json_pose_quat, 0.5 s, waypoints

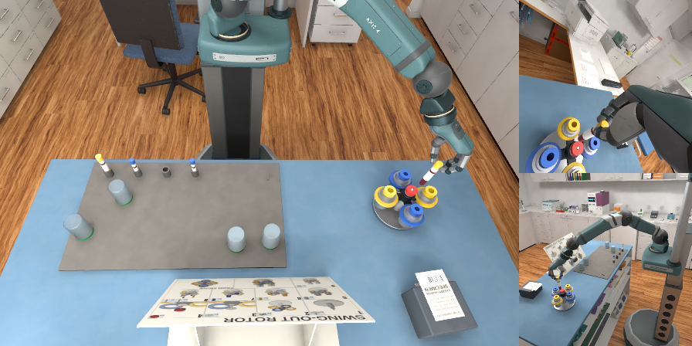R 582 553 241, 4 4 -100, 70 71 6, 10, tips 15 33 124, 21 56 126, 4 59 125. Base. Camera 1039 51 862, -56 5 -83, 2 100 4
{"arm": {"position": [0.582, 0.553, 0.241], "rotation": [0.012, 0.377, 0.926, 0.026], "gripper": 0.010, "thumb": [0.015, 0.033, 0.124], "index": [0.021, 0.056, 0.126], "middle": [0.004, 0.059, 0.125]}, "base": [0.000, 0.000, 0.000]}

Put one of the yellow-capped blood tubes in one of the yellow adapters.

{"arm": {"position": [0.588, 0.594, 0.219], "rotation": [0.011, 0.366, 0.930, 0.030], "gripper": 0.000, "thumb": [0.016, 0.042, 0.121], "index": [0.020, 0.050, 0.123], "middle": [0.004, 0.055, 0.123]}}
